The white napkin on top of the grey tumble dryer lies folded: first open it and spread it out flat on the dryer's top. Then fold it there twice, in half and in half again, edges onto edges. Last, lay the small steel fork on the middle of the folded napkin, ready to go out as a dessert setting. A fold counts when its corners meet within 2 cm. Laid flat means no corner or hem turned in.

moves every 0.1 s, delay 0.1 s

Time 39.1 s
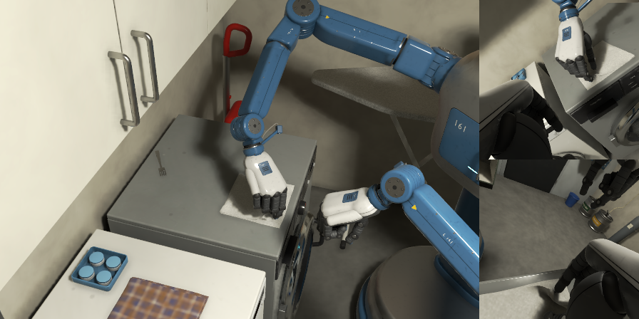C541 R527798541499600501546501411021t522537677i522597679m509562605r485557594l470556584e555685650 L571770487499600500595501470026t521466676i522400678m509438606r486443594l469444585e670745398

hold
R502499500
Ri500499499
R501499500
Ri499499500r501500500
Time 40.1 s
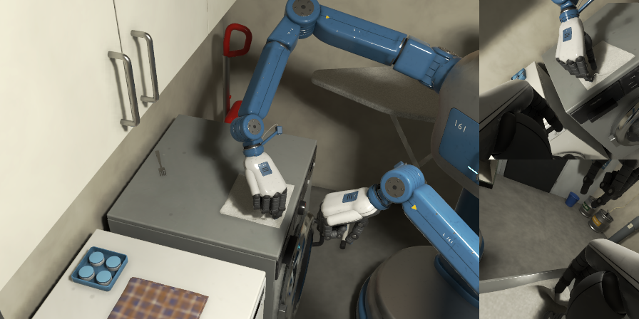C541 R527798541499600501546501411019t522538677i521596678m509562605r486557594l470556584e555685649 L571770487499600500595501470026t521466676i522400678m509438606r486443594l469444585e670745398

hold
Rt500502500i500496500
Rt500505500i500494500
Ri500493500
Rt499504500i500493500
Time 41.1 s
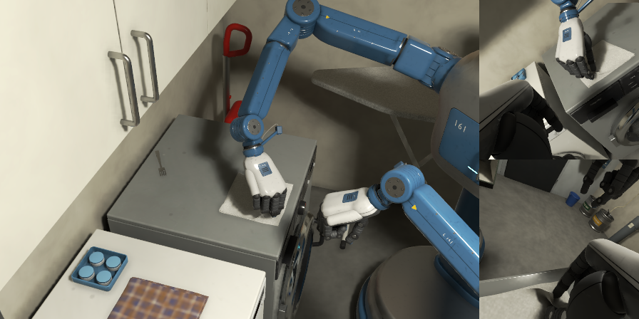C541 R527798541499600501546501411005t521547676i522584678m509562605r486557594l470556584e555685649 L571770487499600500595501470026t521466676i522400678m509438606r486443594l469444585e670745398

hold
hold
R501499500
hold
hold
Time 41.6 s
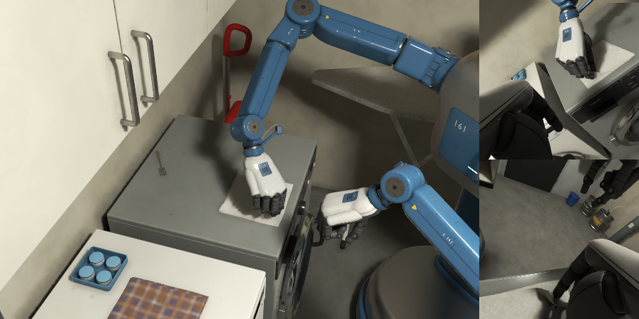C541 R527798541499600501546501411004t521548677i522584678m509562605r486557594l470556584e555685649 L571770487499600500595501470026t521466676i522400678m509438606r486443594l469444585e670745398

Ri500501500
Rt500504500i500498501
Rt500505500i500497501
Rt500505500i500496500
Rt500505500i501493500
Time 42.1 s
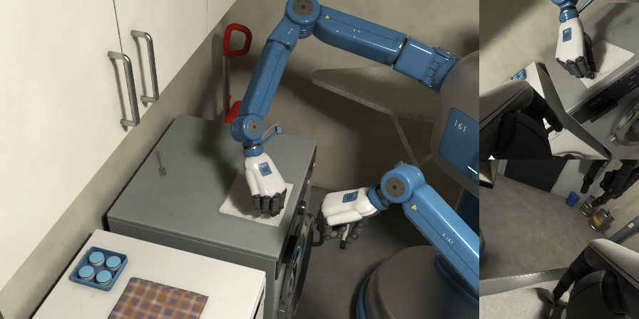C541 R527798541499600501546501411000t521551677i522583679m509562605r486557594l470556584e555685649 L571770487499600500595501470026t521466676i522400678m509438606r486443594l469444585e670745398

Rt500505500
Rt500505500i501494500
Rt500505500i501493499
Rt500506499i501493498
Rt500505499i501496499
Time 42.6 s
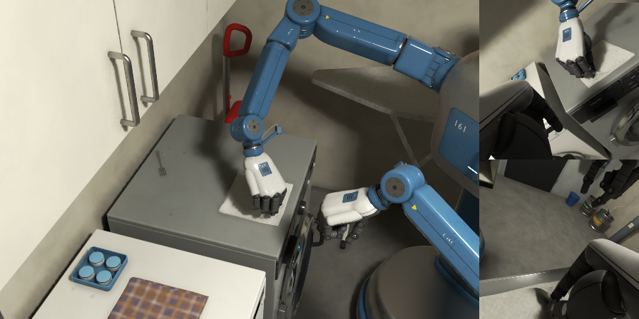C541 R527798541499600501546501411000t521556678i523577679m509562605r486557594l470556584e555685649 L571770487499600500595501470026t521466676i522400678m509438606r486443594l469444585e670745398

Rt501513495i502485495m500500498r499500498l500500499
Rt502523491i504475490m500500495r500500496l500500496
Rt503530487i506467486r500500496
Rm500500495r500500496l501501496
Rt503530488i506469487m500500496r500500496l501501496
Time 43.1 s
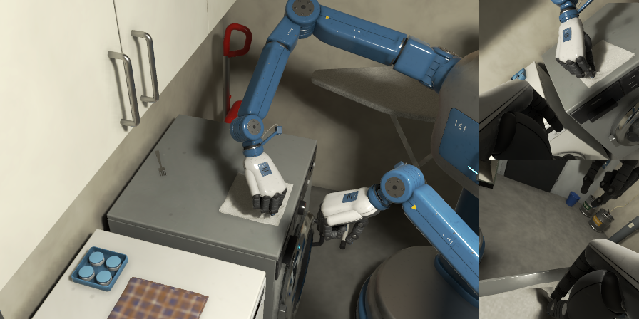C541 R527798541499600501546501411000t521556677i523575679m509562601r486557590l470556581e555685649 L571770487499600500595501470026t521466676i522400678m509438606r486443594l469444585e670745398

Rm500500496r500501496
Rm500500496r500501496l500501497
Rm500500496r500501496l500501497
Rm500500496r499501496l500501497
Rm500501496r499501497l500501497
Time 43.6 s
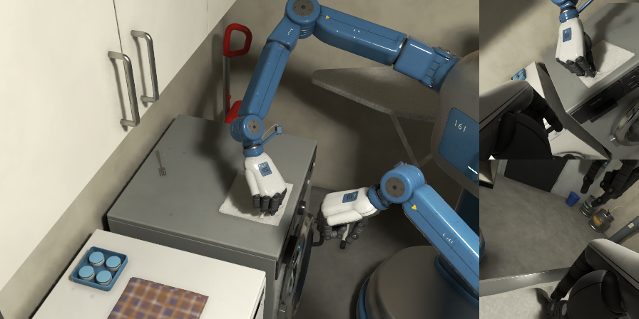C541 R527799541499600501546501411000t521556677i523575679m509562594r486558584l470558576e555685649 L571770487499600500595501470026t521466676i522400678m509438606r486443594l469444585e670745398

Rr499502498l500501498
Rm500502498r500502498
Rr500502499
R501496500r500502499
R500493500
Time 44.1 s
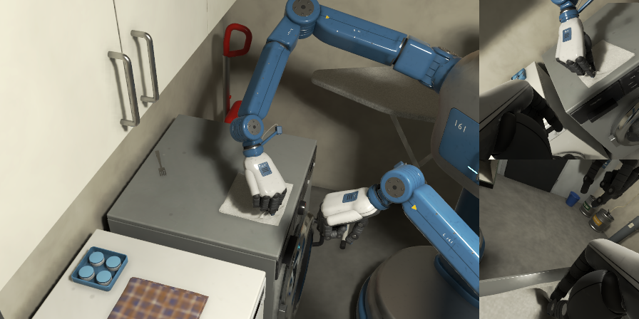C541 R527798541499600501546501411000t521556677i523575679m509564589r486560580l469559573e555685649 L571770487499600500595501470026t521466676i522400678m509438606r486443594l469444585e670745398

R500490501
R499489501499500499500
R499487501
R498486501
R498486500
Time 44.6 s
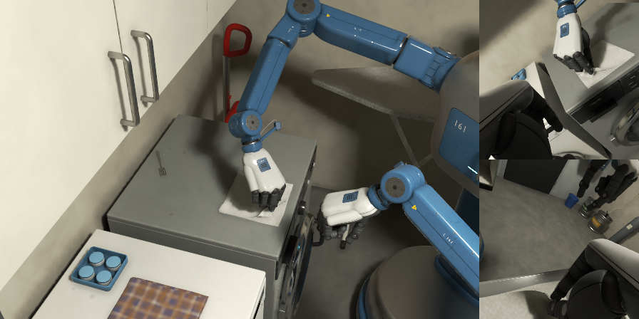C541 R526795541500600500546500411000t521556677i523575679m509564589r486561580l469559573e556684651 L571770487499600500595501470026t521466676i522400678m509438606r486443594l469444585e670745398

R499488500
R500492500
hold
hold
hold
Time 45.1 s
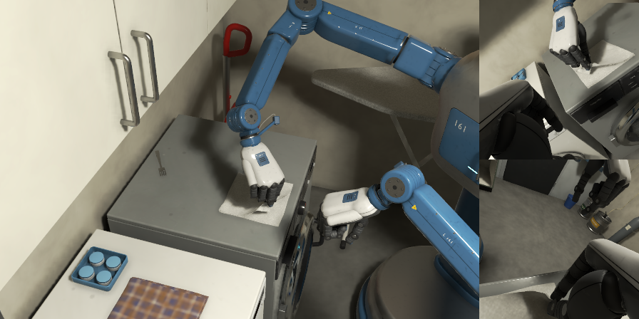C541 R525789541500600500546500411000t521556677i523575679m509564589r486561580l469559573e557682652 L571770487499600500595501470026t521466676i522400678m509438606r486443594l469444585e670745398

hold
hold
hold
hold
hold
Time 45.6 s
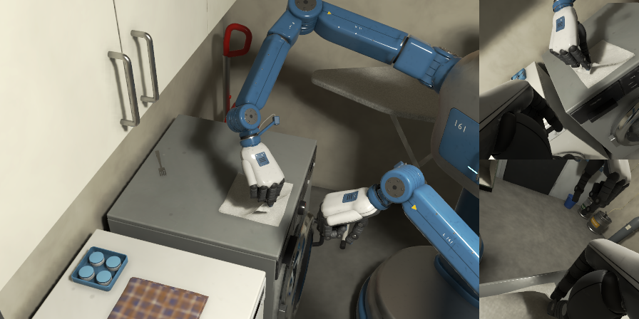C541 R525790541500600500546500411000t521556677i523575679m509564589r486561580l469559573e557682652 L571770487499600500595501470026t521466676i522400678m509438606r486443594l469444585e670745398

R499492501500502500500
R496484502500504500500e502493500
R493479502500505500500e503490500
R490478503500507500500e504490502
R485476505500510500500
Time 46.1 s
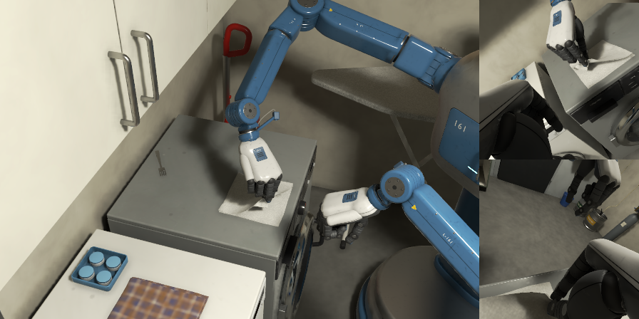C541 R523784542500600500542500409000t521556677i523575679m509564589r486561580l469559573e558679653 L571770487499600500595501470026t521466676i522400678m509438606r486443594l469444585e670745398

R480476506500513501500
R476477507500516501500
R473480508501518500500
R471484509501519500500
R471488508500519501500
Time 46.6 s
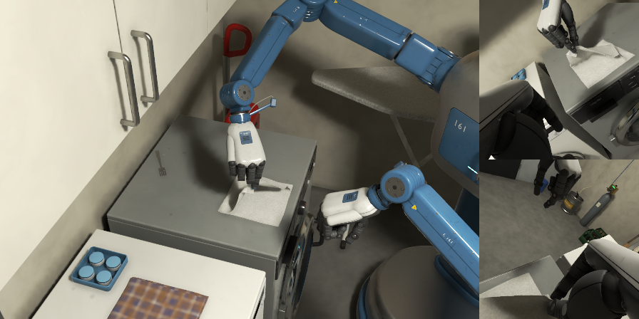C541 R512774545500600500520500402000t521556677i523575679m509564589r486561580l469559573e562672657 L571770487499600500595501470026t521466676i522400678m509438606r486443594l469444585e670745398

R471491509500519501500
R471494509501519501500
R470496509501520502500e500495495
R471498508501520502500e499495492
R471501509500519501500e498494489
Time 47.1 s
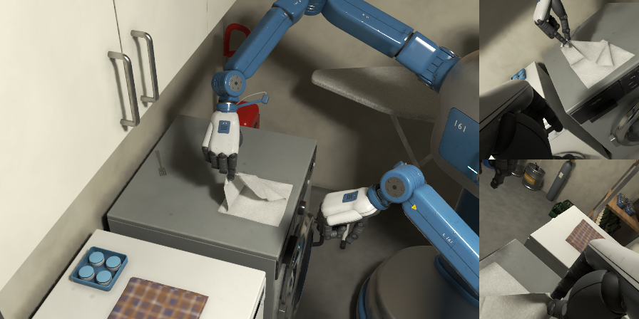C541 R494769551501600500480500402000t521556677i523575679m509564589r486561580l469559573e564668657 L571770487499600500595501470026t521466676i522400678m509438606r486443594l469444585e670745398

R471503508500519502500e496496487
R471507509501520502500e495495483
R471510509501520501500e494495479
R471513508501519502500e492497477
R472517508501519502500e491500475
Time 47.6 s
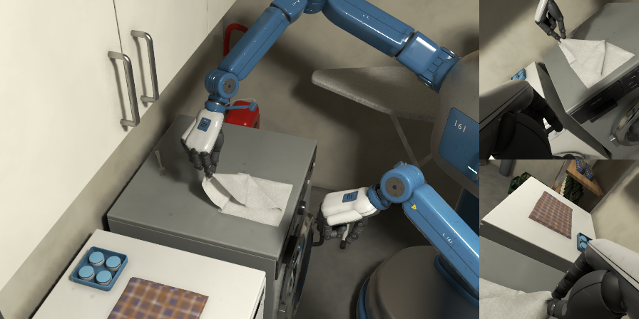C541 R477772556502600499446500416000t521556677i523575679m509564589r486561580l469559573e563664652 L571770487499600500595501470026t521466676i522400678m509438606r486443594l469444585e670745398

R475519507501518502500e490501473
R478520506501515502500e490501469
R482521505501512502500e490503471
R486521504501510502500e490508476
R491519503501507501500e491509479
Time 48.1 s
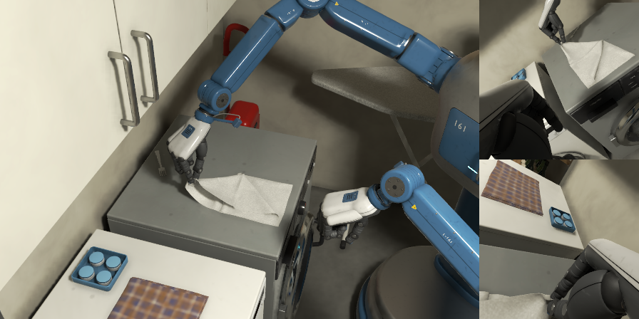C541 R463782560501600499423500436000t521556677i523575679m509564589r486561580l469559573e559665641 L571770487499600500595500470026t521466676i522400678m509438606r486443594l469444585e670745398

R495515502501505501500e493507481
R498508500e496504487
Re497503491
R502499500500500501500
hold
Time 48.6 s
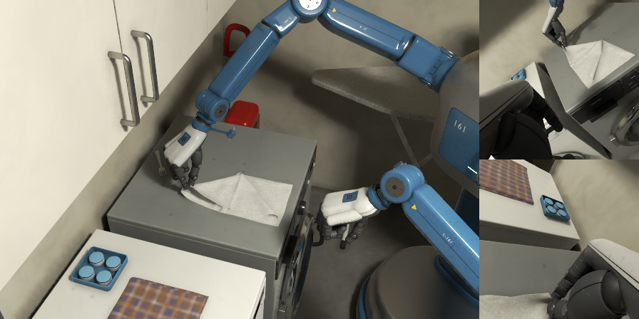C541 R460789561501600500418500442000t521556677i523575679m509564589r486561580l469559573e557666635 L571770487499600500595501470026t521466676i522400678m509438606r486443594l469444585e670745398

hold
hold
hold
R502498499
hold
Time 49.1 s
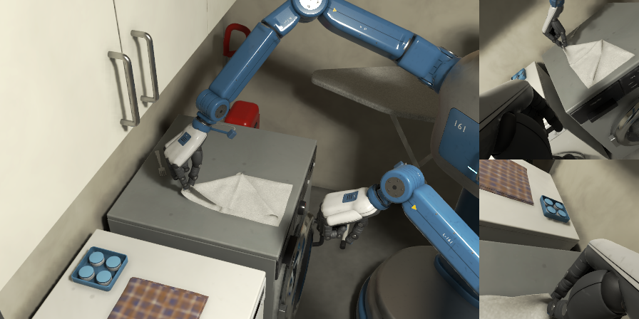C541 R460789562500600500418500442000t521556677i523575679m509564589r486561580l469559573e557666635 L571770487499600500595500470026t521466676i522400678m509438606r486443594l469444585e670745398

hold
hold
hold
hold
hold
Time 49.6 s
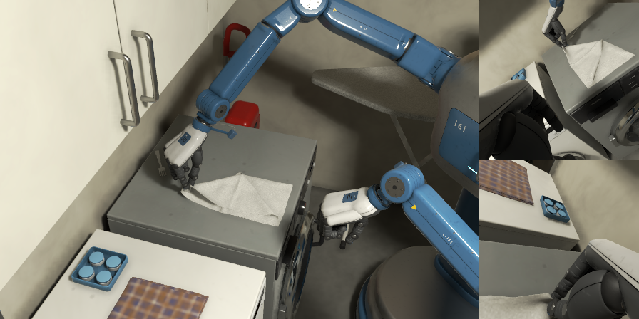C541 R460789561500600500418500442000t521556677i523575679m509564589r486561580l469559573e557666635 L571770487499600500595501470026t521466676i522400678m509438606r486443594l469444585e670745398

hold
hold
hold
hold
hold
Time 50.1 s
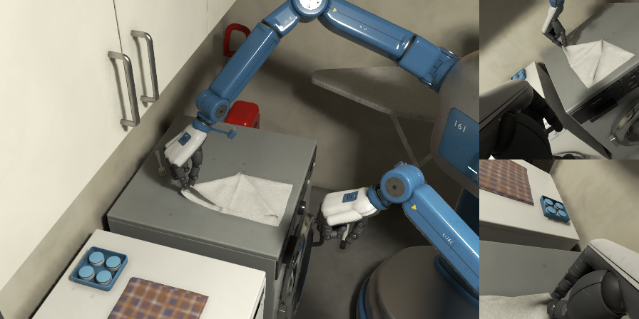C541 R460789561500600500418500442000t521556677i523575679m509564589r486561580l469559573e557666635 L571770487499600500595501470026t521466676i522400678m509438606r486443594l469444585e670745398

hold
hold
hold
hold
hold
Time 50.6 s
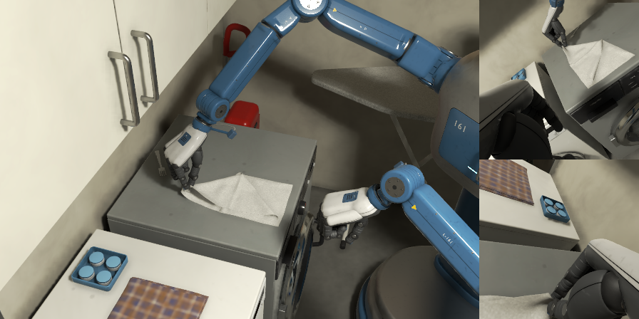C541 R460789561500600500418500442000t521556677i523575679m509564589r486561580l469559573e557666635 L571770487499600500595501470026t521466676i522400678m509438606r486443594l469444585e670745398

hold
hold
hold
hold
hold
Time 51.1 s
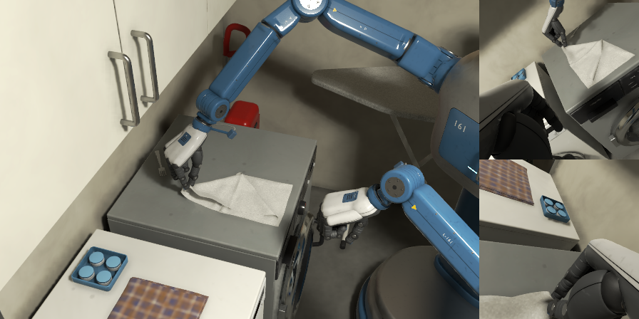C541 R460789561500600500418500442000t521556677i523575679m509564589r486561580l469559573e557666635 L571770487499600500595501470026t521466676i522400678m509438606r486443594l469444585e670745398

hold
hold
hold
hold
hold
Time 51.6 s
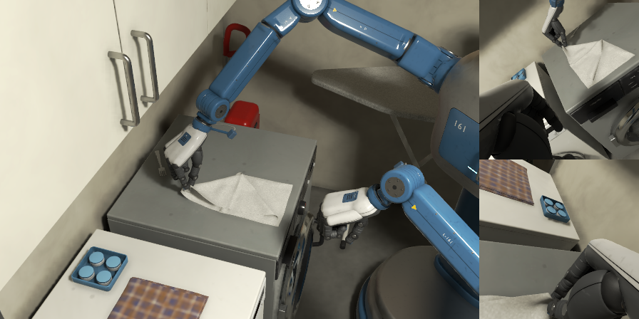C541 R460789561500600500418500442000t521556677i523575679m509564589r486561580l469559573e557666635 L571770487499600500595501470026t521466676i522400678m509438606r486443594l469444585e670745398

hold
hold
hold
hold
hold
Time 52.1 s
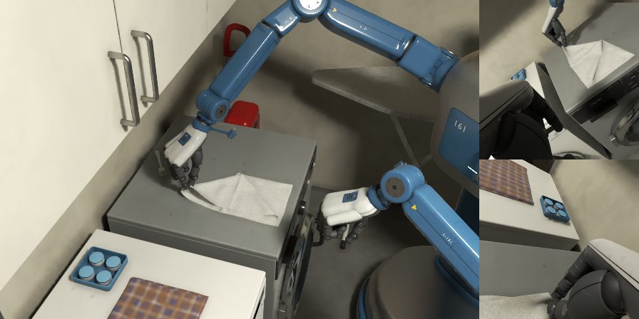C541 R460789561500600500418500442000t521556677i523575679m509564589r486561580l469559573e557666635 L571770487499600500595501470026t521466676i522400678m509438606r486443594l469444585e670745398

hold
hold
hold
hold
hold
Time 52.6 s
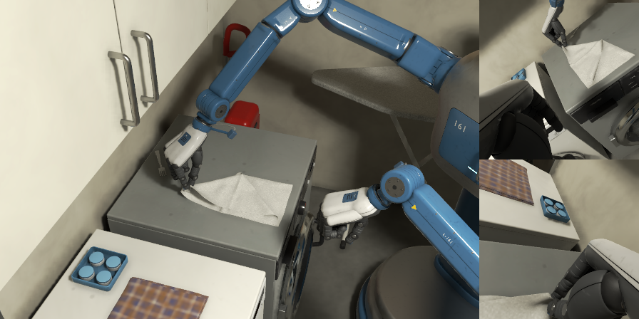C541 R460789561500600500418500442000t521556677i523575679m509564589r486561580l469559573e557666635 L571770487499600500595501470026t521466676i522400678m509438606r486443594l469444585e670745398

hold
hold
hold
hold
hold
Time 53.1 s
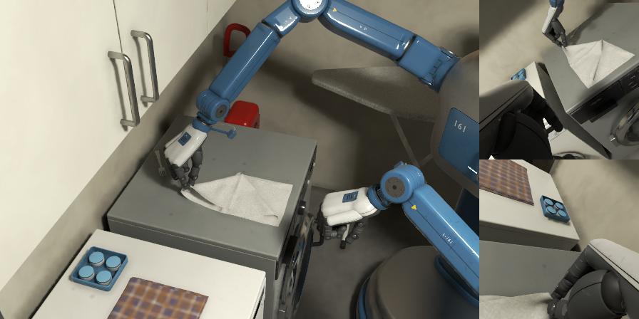C541 R460789561500600500418500442000t521556677i523575679m509564589r486561580l469559573e557666635 L571770487499600500595501470026t521466676i522400678m509438606r486443594l469444585e670745398

hold
hold
hold
hold
hold
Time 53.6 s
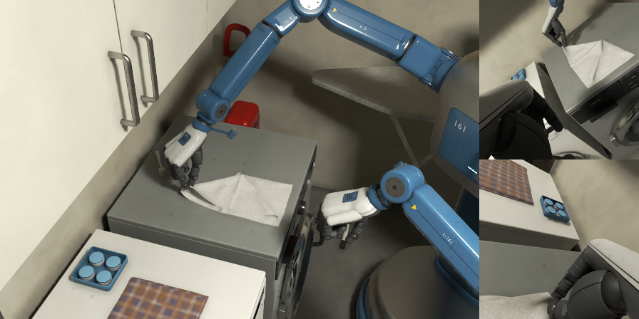C541 R460789561500600500418500442000t521556677i523575679m509564589r486561580l469559573e557666635 L571770487499600500595501470026t521466676i522400678m509438606r486443594l469444585e670745398

hold
hold
hold
hold
hold
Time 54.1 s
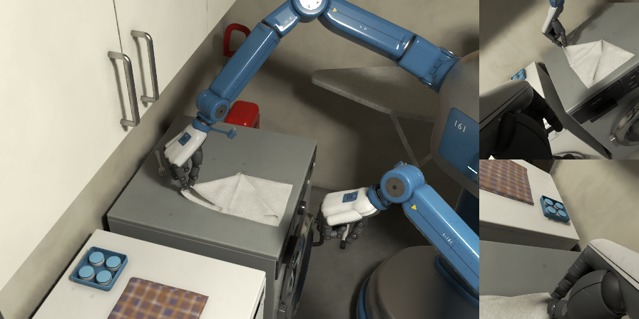C541 R460789561500600500418500442000t521556677i523575679m509564589r486561580l469559573e557666635 L571770487499600500595501470026t521466676i522400678m509438606r486443594l469444585e670745398

hold
hold
hold
hold
hold
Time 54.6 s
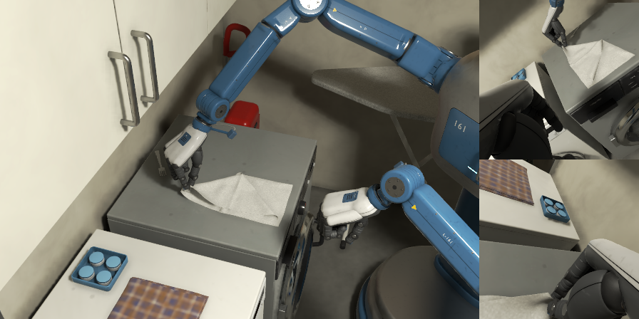C541 R460789561500600500418500442000t521556677i523575679m509564589r486561580l469559573e557666635 L571770487499600500595501470026t521466676i522400678m509438606r486443594l469444585e670745398

hold
hold
hold
hold
hold
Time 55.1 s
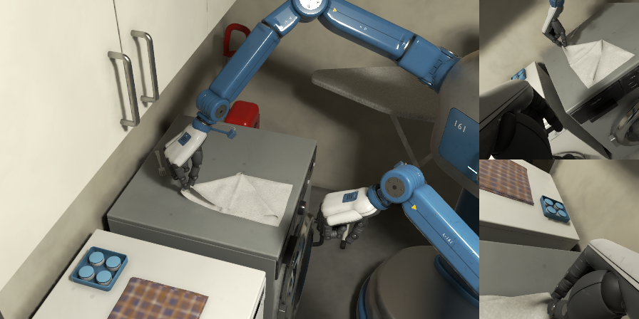C541 R460789561500600500418500442000t521556677i523575679m509564589r486561580l469559573e557666635 L571770487499600500595501470026t521466676i522400678m509438606r486443594l469444585e670745398

hold
hold
L495501508500497500500t500498500i500502500
L487503518500495500500
L481505526500493500500t501492499i501507499m500500497r500500497l501500498
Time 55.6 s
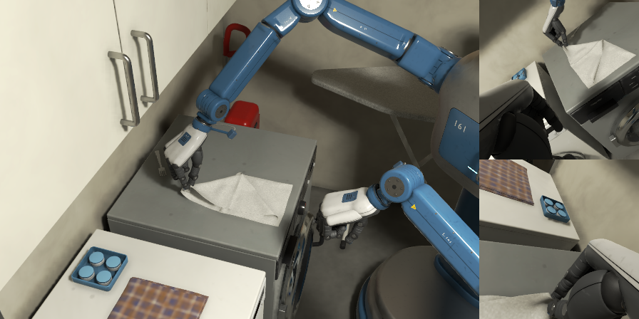C541 R460789561500600500418500442000t521556677i523575679m509564589r486561580l469559573e557666635 L570770488499600500596501472026t521466676i522401678m509438606r486443594l469444585e669745399

L478506529500492500500t500501500i499500500m500501500r499500500l501500500
L475507534500490500500t500496499i500505499m500500499r500500499l501500499
R502498500 L472508537499489501500t499503501i499499501m500500502r500500501l500500501
L468509542499488501500e455504540
L467510544499487501500r500500501e455503545
